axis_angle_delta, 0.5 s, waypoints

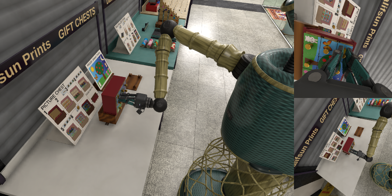R 733 -238 203, 97 -22 0, 0 0 100, 9. Base. Camera 621 647 987, -3 -75 -66, -100 0 5

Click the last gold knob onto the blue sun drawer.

position: 0.8 -0.1 0.1; gripper: 0.0
base: 0.0 0.0 0.0
